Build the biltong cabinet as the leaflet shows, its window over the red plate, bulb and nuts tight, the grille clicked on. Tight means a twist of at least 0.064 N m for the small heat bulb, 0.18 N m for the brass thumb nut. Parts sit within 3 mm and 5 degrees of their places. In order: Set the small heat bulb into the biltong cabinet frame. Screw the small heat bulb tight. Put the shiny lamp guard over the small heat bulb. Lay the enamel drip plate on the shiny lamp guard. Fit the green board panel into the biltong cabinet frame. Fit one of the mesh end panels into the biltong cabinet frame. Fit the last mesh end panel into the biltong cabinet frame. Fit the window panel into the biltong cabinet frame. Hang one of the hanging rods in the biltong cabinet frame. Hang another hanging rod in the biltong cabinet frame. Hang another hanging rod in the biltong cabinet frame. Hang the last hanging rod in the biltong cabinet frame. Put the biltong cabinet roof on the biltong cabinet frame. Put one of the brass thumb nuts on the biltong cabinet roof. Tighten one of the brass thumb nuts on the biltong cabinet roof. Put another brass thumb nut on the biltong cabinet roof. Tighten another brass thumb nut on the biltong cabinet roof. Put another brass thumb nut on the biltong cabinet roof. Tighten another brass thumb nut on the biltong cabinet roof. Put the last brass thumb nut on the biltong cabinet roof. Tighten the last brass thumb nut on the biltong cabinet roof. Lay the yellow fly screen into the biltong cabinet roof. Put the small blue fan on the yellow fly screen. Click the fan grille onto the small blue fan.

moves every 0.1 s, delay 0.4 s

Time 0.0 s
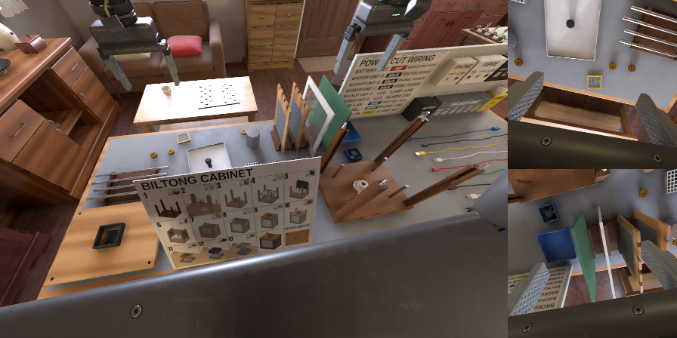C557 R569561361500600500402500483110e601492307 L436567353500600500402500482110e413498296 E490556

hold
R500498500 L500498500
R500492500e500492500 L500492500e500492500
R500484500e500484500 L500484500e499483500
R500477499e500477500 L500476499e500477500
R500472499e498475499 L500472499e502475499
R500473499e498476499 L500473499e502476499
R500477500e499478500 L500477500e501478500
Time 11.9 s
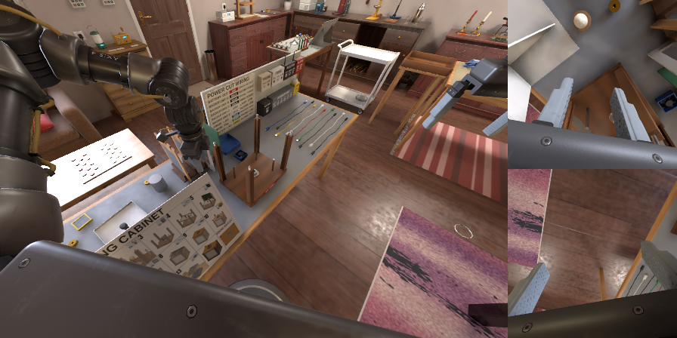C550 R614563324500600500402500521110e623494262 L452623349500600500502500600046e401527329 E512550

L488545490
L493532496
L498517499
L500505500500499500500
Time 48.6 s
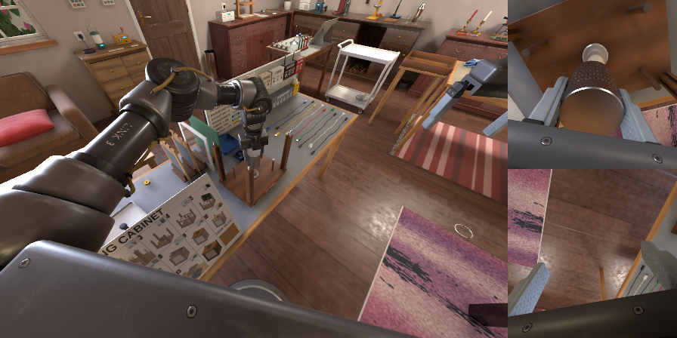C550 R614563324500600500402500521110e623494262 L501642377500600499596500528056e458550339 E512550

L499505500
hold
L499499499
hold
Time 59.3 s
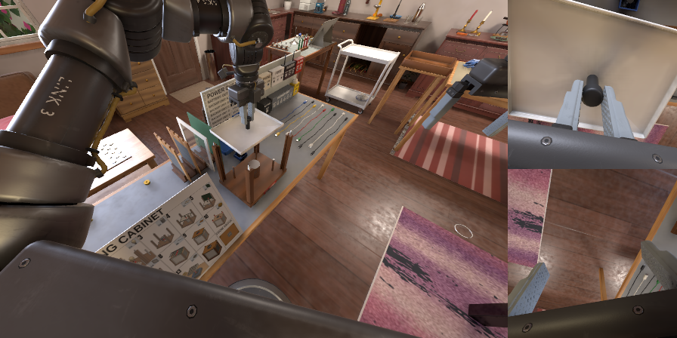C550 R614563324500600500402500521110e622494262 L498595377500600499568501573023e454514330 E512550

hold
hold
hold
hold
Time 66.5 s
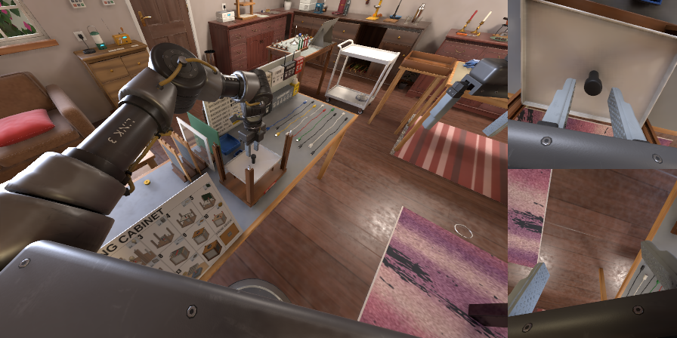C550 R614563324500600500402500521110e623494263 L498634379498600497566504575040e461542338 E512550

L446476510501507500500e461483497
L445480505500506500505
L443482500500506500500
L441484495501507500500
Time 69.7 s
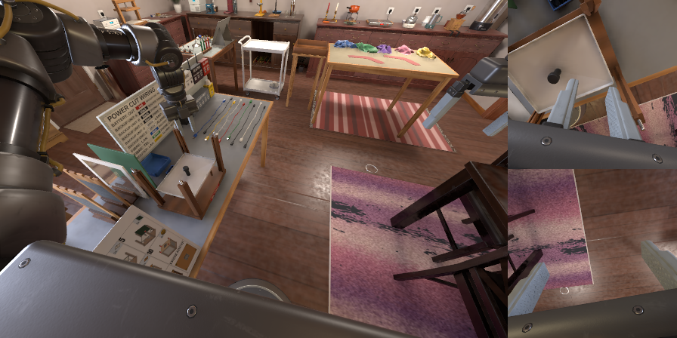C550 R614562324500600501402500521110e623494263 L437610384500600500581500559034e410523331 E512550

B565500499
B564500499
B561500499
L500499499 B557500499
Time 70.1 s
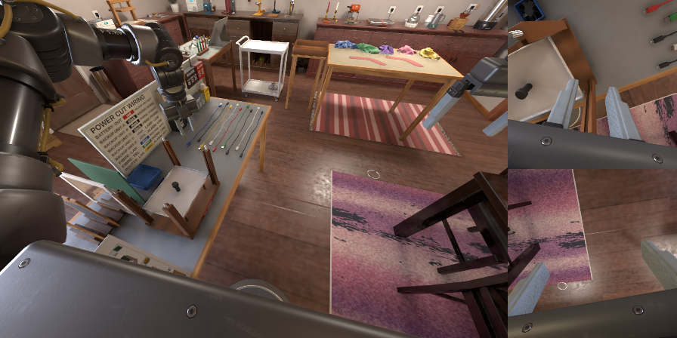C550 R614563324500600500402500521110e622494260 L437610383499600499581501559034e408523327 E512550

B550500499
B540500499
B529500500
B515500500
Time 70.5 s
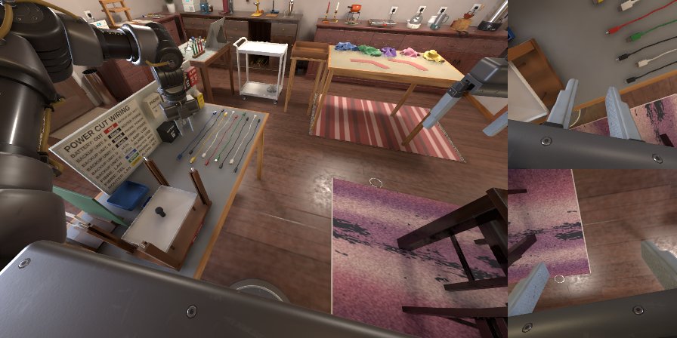C550 R614563324500600500402500521110e622494259 L437611383499600499581501559034e409523327 E512550

B505500502
B500500510
B499500523
R498500501 L498500500 B500500537
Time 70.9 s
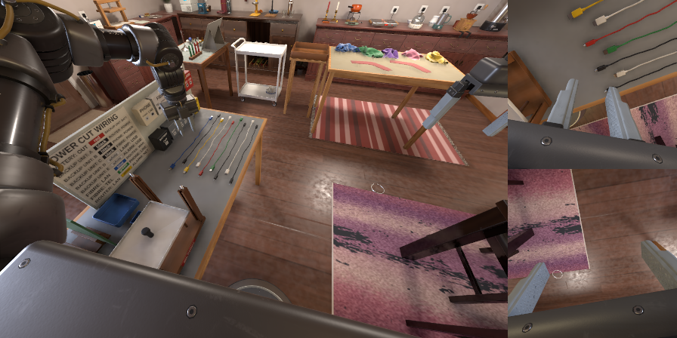C550 R614564324500600500402500521110e622494260 L436611383499600499581501559034e409523328 E512550

L497502502 B500500548
R497500503 B500500557
L498500499 B500500566
R499498498 B500500572
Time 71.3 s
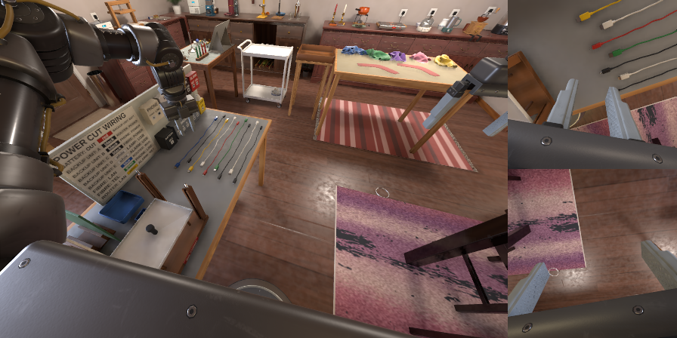C550 R614563324500600501402500521110e623494262 L436610384499600500581501559034e411523333 E512550

R499499499 L499499498 B500500576
B500500577
B500500578
B500500574
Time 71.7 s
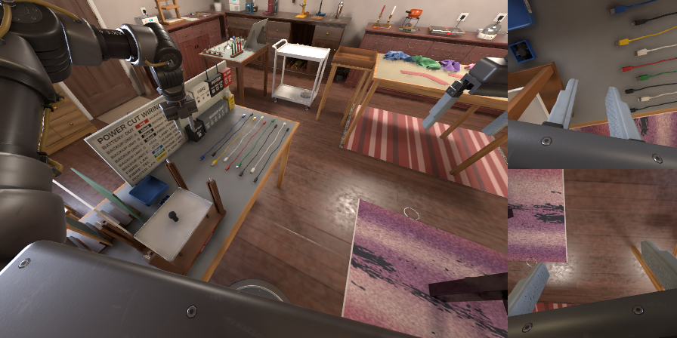C550 R614563324500600500402500521110e624494259 L436611383499600499581501559034e412523333 E512550

B500500569
B500500563
B500500553
R502500499 L502499500 B500500543
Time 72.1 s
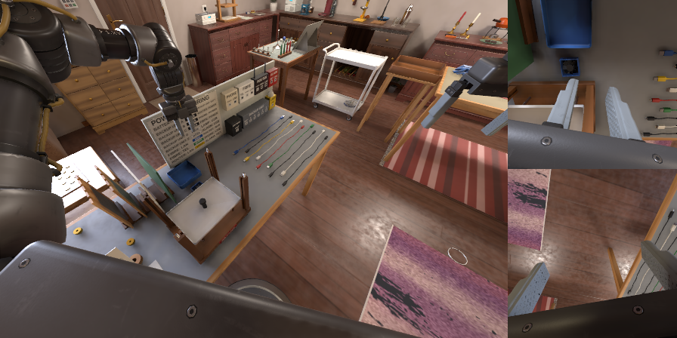C550 R613563324500600500402500521110e624494259 L436611383499600499581501559034e412523332 E512550

B500500531
B500500518
R502500498 L502499500
L503499500
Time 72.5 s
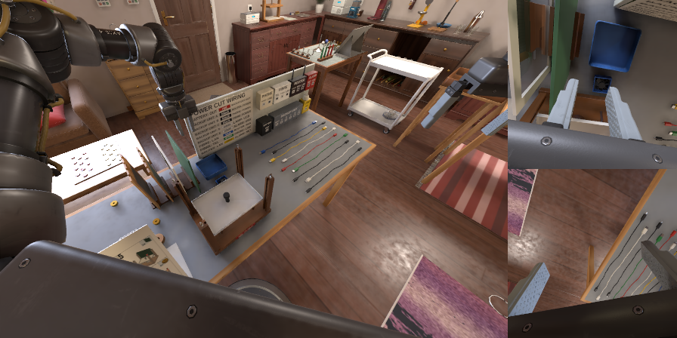C550 R614563324500600500402500521110e623494261 L436611383500600499581501559034e411523332 E512550

L502500500
hold
hold
hold
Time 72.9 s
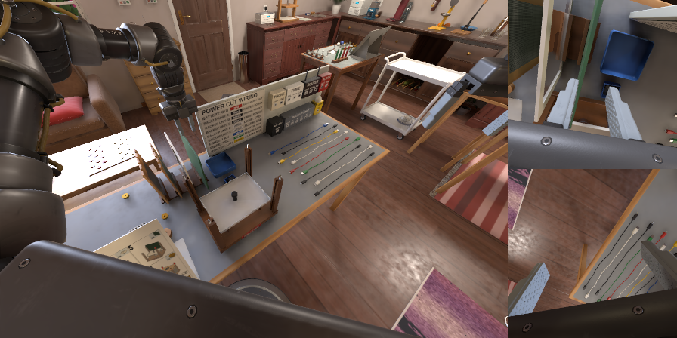C550 R614563324500600500402500521110e623494263 L436610383500600499581501559034e409523330 E512550

hold
hold
L494501498
L487504496500501500500
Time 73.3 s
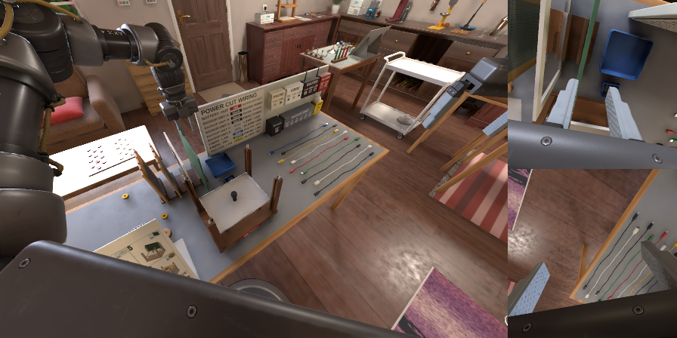C550 R614563324500600500402500521110e623494263 L437611383499600499581501559034e410523331 E512550

L483506496501502499500
L485508496501502499500
L492512497e488513500
L498515499500501500500
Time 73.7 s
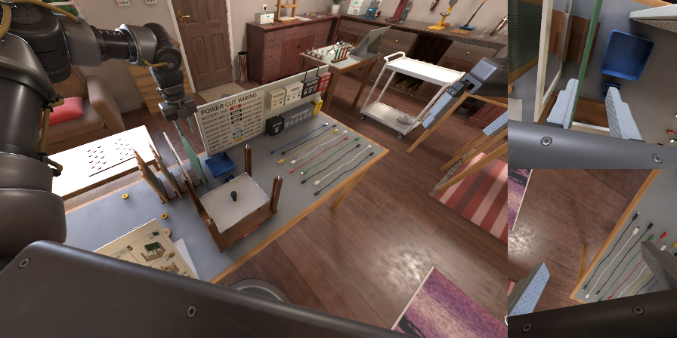C550 R614563324500600500402500521110e622494263 L435611383499600499581501559034e408523330 E512550

L501511500
hold
hold
hold
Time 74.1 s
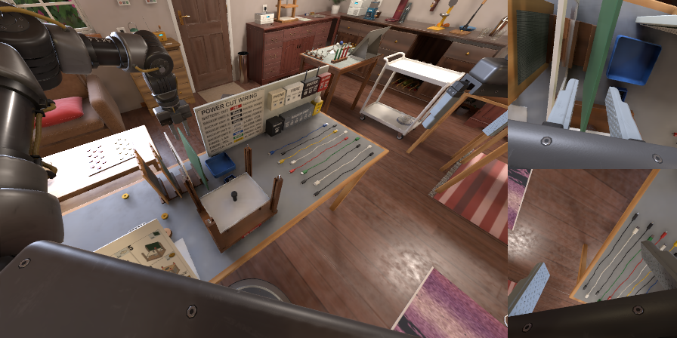C550 R614563324500600500402500521110e623494263 L430615382500600500582500557034e403526329 E512550

hold
hold
L499508501
L499516502
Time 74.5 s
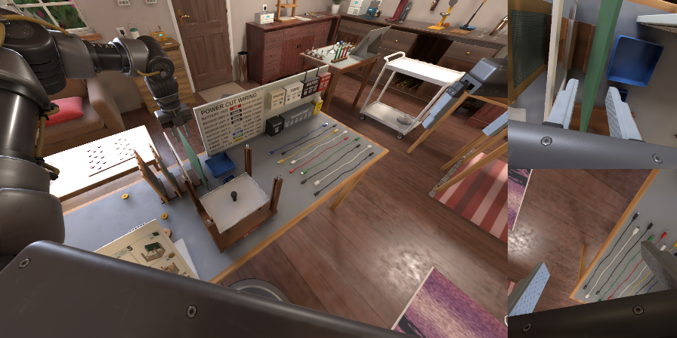C550 R614563324500600500402500521110e623494263 L430617382500600500582500557034e402528330 E512550

L500523501500499500500
L501525501
L500522500e499520505
L500516500e499517504
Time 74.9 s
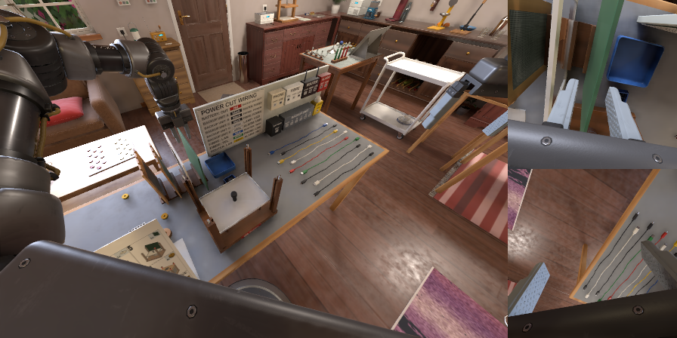C550 R614563324500600500402500521110e623494263 L430619382500600500582500557034e402529330 E512550

L500508500e499510502
Le499502500
L500500499
L500500499500500500466
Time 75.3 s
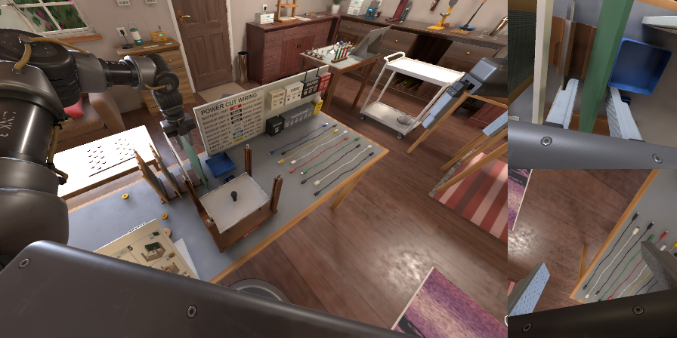C550 R614563324500600500402500521110e623494263 L430628382500600500582500557034e402536332 E512550

hold
hold
hold
hold
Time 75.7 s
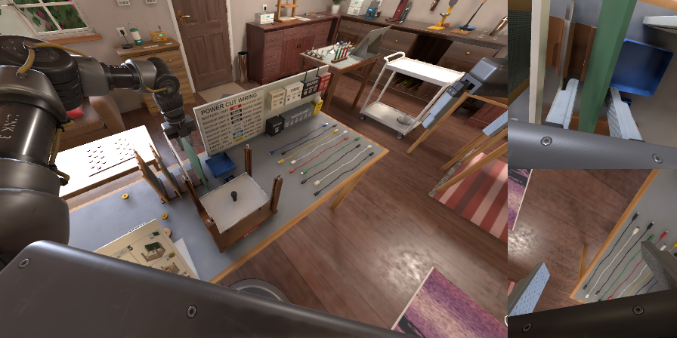C550 R614563324500600500402500521110e623494263 L430630382500600500582500557034e402538332 E512550

hold
hold
hold
L500488500
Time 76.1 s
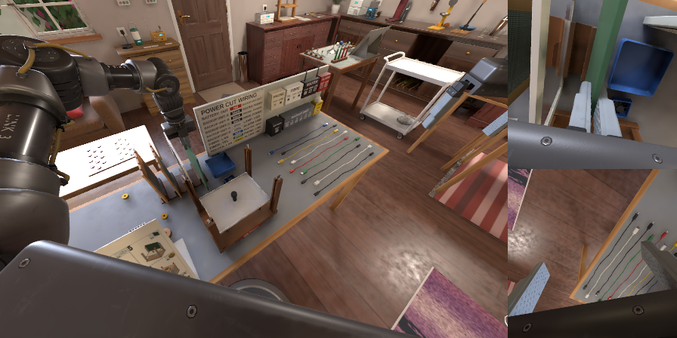C550 R614563324500600500402500521110e623494263 L430630382500600500582500557005e402538332 E512550

L500476500
L500466500
L500464499
L503465495500502500500
L508468489500506500500
L516466485500514500500
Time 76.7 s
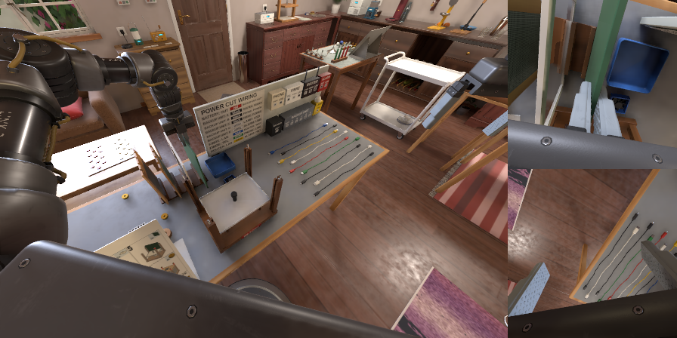C550 R614563324500600500402500521110e623494262 L430624382500600500582500557005e401535331 E512550

L522462483499523500500e509468491
L525460484499527500500e516462490
L525459487499528500500e517465490
L524459489499529500500e518470491
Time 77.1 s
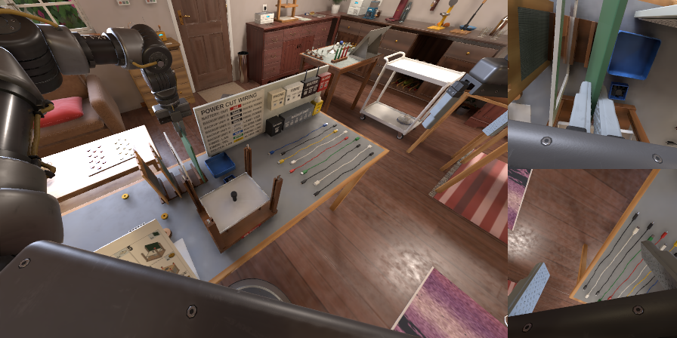C550 R614563324500600500402500521110e623494263 L432610379500600500585500552005e401527329 E512550

L522459491499529500500e519472490
L519459493500529500500e521471488
L517460494500528500500e524467485
L519461492499528500500e525468484
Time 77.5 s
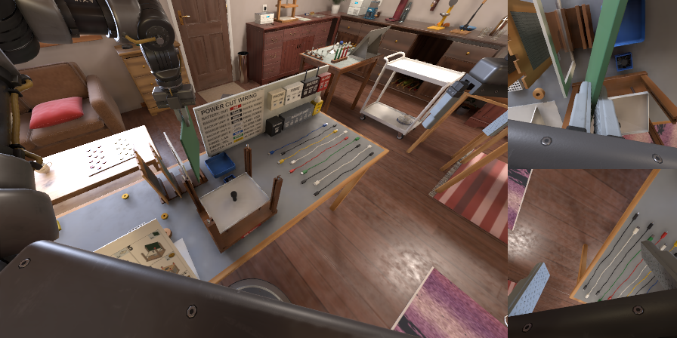C550 R614563324500600500402500521110e622494263 L442593373500600499599500516005e406514325 E512550

L522463489499529500500e524472484
L524469483500529500500e519476484
L525473477500529500500
L525478471500527500500
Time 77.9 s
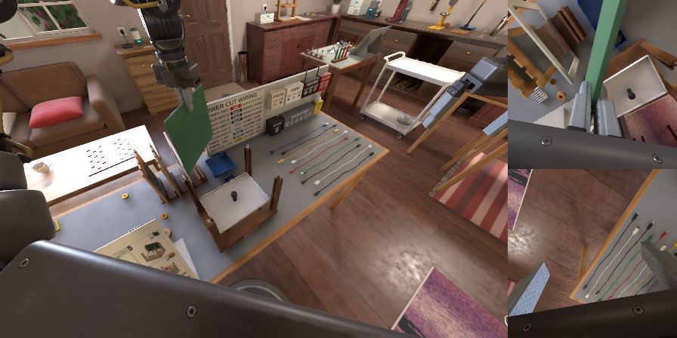C550 R614563324500600500402500521110e623494263 L450576370500600498596500473005e415501320 E512550

L526482469500526500500
L524488469499519500500
L520495472499512500500
L513504483
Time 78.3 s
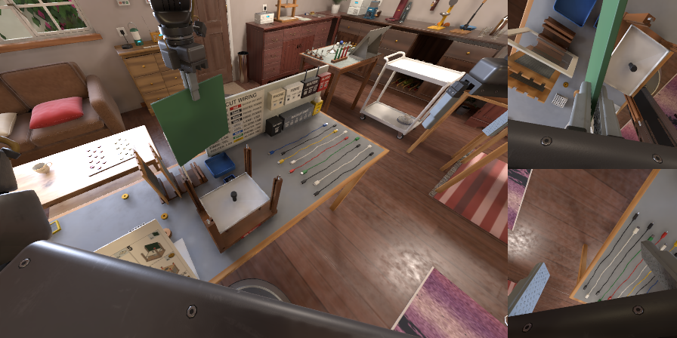C550 R614563324500600500402500521110e623494263 L460564362498600498577500436005e423490313 E512550

L506510493500501500500
L501509499
hold
hold
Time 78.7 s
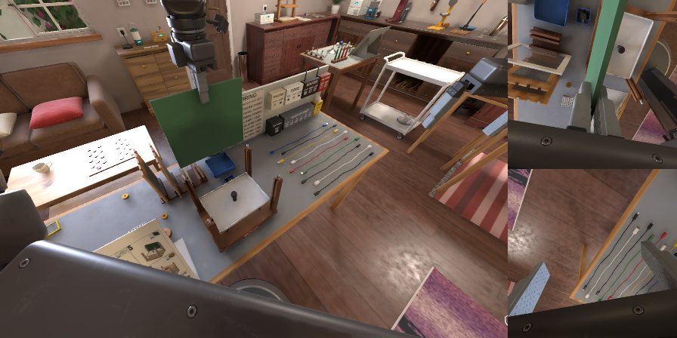C550 R614563324500600500402500521110e622494263 L470560350498600498559500419005e424485308 E512550

L501498499500500500500
hold
hold
L499500500
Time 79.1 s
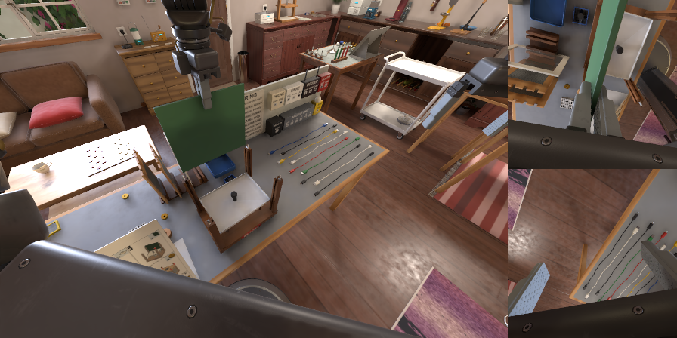C550 R614563324500600500402500521110e623494262 L471563349498600498559500419005e424486308 E512550

hold
hold
L501501498
L503503497
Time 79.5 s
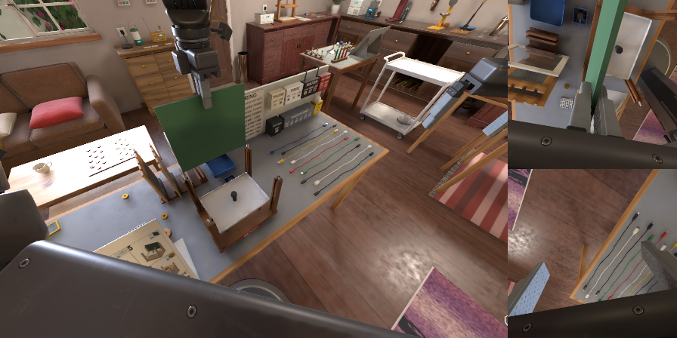C550 R614563324500600500402500521110e623494263 L471563349498600498559500419005e424486309 E512550

L502504498
L501505499
L500508499
L499511499
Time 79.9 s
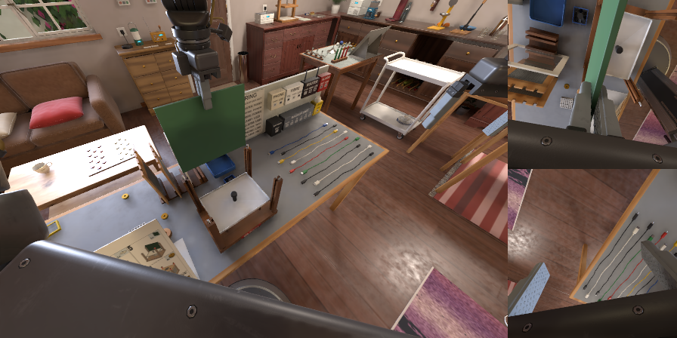C550 R614563324500600500402500521110e623494263 L471564349498600498559500419005e424486309 E512550

L499510500
L499507500
L500505500
L501504500
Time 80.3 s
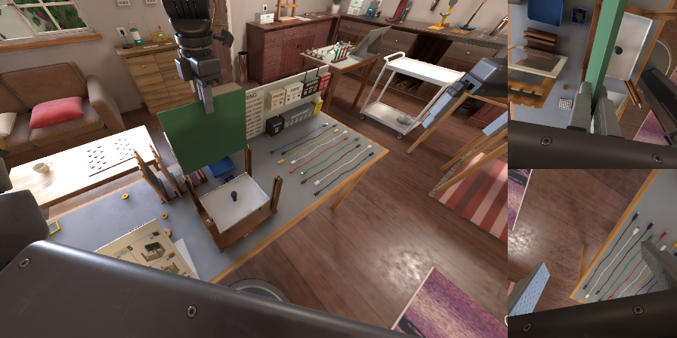C550 R614563324500600500402500521110e623494263 L471567348498600498559500419005e423487310 E512550

L501504500
L500504500
L498504498501500499500
L496503497502500498500
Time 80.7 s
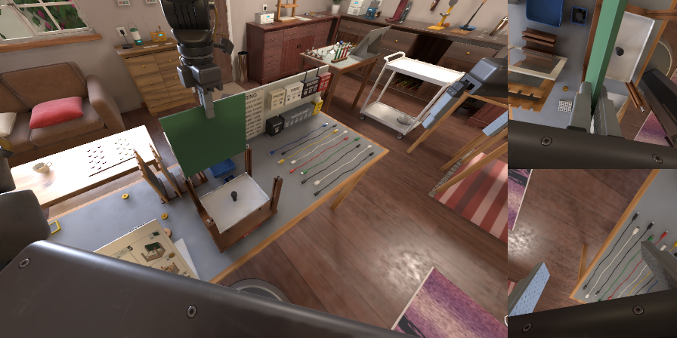C550 R614563324500600500402500521110e623494263 L471570349498600498559500419005e422489312 E512550

L496501497501500498500
hold
hold
hold
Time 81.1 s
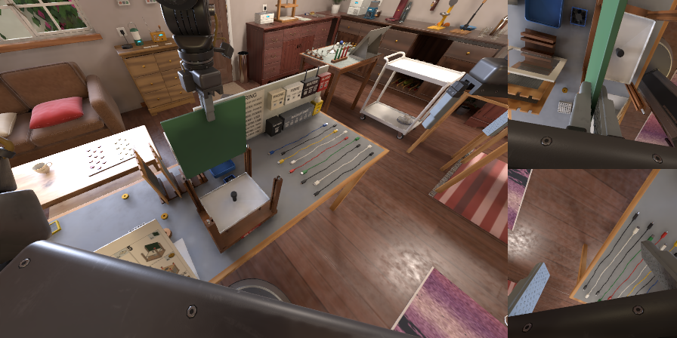C550 R614563324500600500402500521110e623494263 L471572348498600499559500419005e421490312 E512550

L501511500
L501523500e501509509
L501534500e500515513
L501540500e500519517
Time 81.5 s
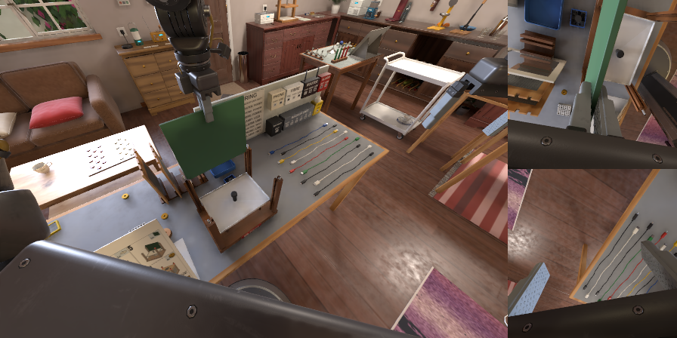C550 R614563324500600500402500521110e623494263 L470572348500600500559500419005e418491312 E512550

L501544499e499523519
L500544499e499524518
L499543499e501525517
L499542499e499530519
